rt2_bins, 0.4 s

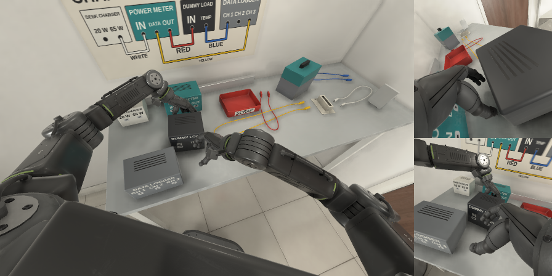R 360 104 137, -24 47 -85, 89 46 0, 53, tips 13 7 105, 20 72 105, 5 72 105, -8 33 55, -18 33 50. L 557 230 46, -23 -12 -97, -47 88 1, 61, tips 13 -3 104, 20 -77 106, 5 -76 105, -8 -34 55, -18 -33 50. Base. Head 14 54. Camera 124 19 571, 56 14 -81, 25 -97 0

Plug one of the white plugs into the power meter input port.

0 128 128 128 128 128 128 89 128 128 128 128 128 128 128 128 128 128 128 128 128 128 128 125 126 127 128 128 128 60 128 128 128 128 128 128 128 128 128 128 128 128 128 128 128 128 128 128 128 128
